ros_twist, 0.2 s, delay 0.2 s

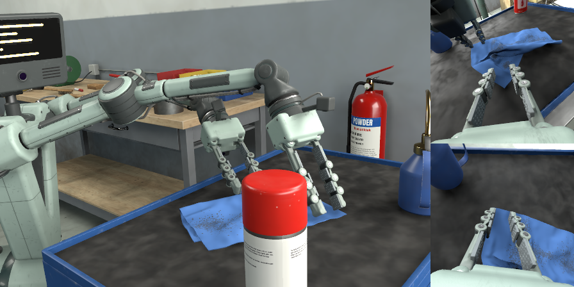R 776 -512 24, 27 -51 -82, -88 -47 0, 32. L 654 -389 22, 27 -83 -49, -95 -31 0, 35. Camera 576 -1196 331, 3 96 -27, 100 -4 -6

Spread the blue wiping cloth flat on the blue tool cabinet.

right_twist: {linear: {x: 0.001, y: 0.001, z: -0.002}, angular: {x: 0.00, y: 0.00, z: 0.00}}
right_gripper: {position: 0.032}
left_twist: {linear: {x: -0.001, y: 0.000, z: -0.002}, angular: {x: -0.01, y: -0.01, z: 0.00}}
left_gripper: {position: 0.035}
